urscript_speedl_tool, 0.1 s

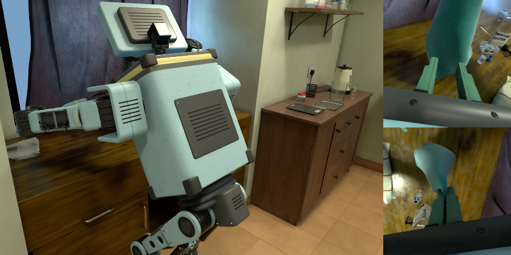R -325 297 1559, -16 99 7, -90 -17 39, 2. L -346 469 1427, 5 34 94, 100 0 -5, 30. Base. Camera 1399, 1 36 93, 100 -4 0

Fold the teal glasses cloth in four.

speedl(in_tool([0.000, 0.000, 0.000, 0.00, 0.00, 0.00]), a=5) # right
rq_move(255) # right
speedl(in_tool([0.000, 0.000, 0.000, 0.00, 0.00, 0.00]), a=5) # left
rq_move(186) # left
set_base([0.000, 0.000, 0.00])
